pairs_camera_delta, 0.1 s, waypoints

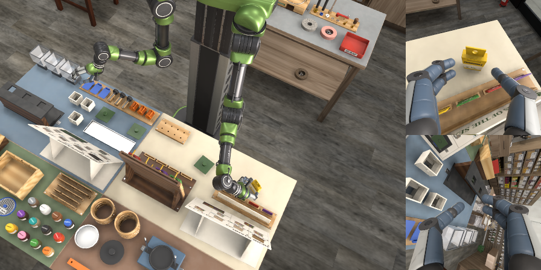R -670 -293 1879, -84 49 23, -40 -28 -87, 32, tips 0 -25 145, 12 23 146, -12 24 147. L 251 272 1818, 52 -1 85, 59 72 -35, 66, tips 0 42 146, 12 -41 147, -12 -40 147. Base. Camera 2602, 8 -49 -87

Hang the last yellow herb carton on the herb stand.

R: position x=-1 y=+0 z=+1 rotation rx=+0.3 ry=-0.2 rz=-0.3 grip=+1 thumb thumb_x=+0 thumb_y=+0 thumb_z=+1 index index_x=+0 index_y=+0 index_z=+0 middle middle_x=+0 middle_y=+0 middle_z=+0 | L: position x=+22 y=-1 z=+36 grip=+1 thumb thumb_x=+0 thumb_y=+1 thumb_z=+0 index index_x=+0 index_y=-1 index_z=+0 middle middle_x=+0 middle_y=+0 middle_z=+0 | base forward=+1 left=+1 turn_left=+0.0
